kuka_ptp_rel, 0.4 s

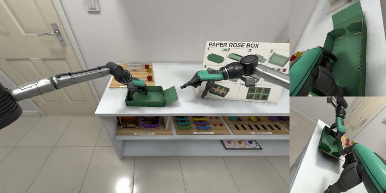R joints 93 58 -81 72 139 -66 -76, 608 -239 861, 8 33 -94, 22 91 34, 71, tips 16 -12 123, 16 105 124, 6 43 75, -10 40 66, -21 39 60. L joints 100 31 -95 78 92 -45 -12, 642 34 795, 4 2 -100, -55 83 -1, 53, tips 15 0 124, 15 -94 126, 7 -43 74, -10 -41 66, -22 -39 60. Torso joints 148. Base. Head 0 27. Camera 201 0 1192, 74 0 -67, 0 -100 0

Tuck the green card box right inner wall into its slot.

R: PTP_REL {A1 -0.72, A2 -2.13, A3 -1.50, A4 -2.56, A5 3.71, A6 0.58, A7 -4.40}
R: GRIP(54.1)
R: SET_thumb({thumb_x -0.6, thumb_y 11.9, thumb_z 1.6})
R: SET_index({index_x 0.0, index_y -8.8, index_z 1.9})
L: PTP_REL {A1 0.07, A2 0.03, A3 0.01, A4 0.07, A5 -0.02, A6 -0.03, A7 0.06}
L: GRIP(50.6)
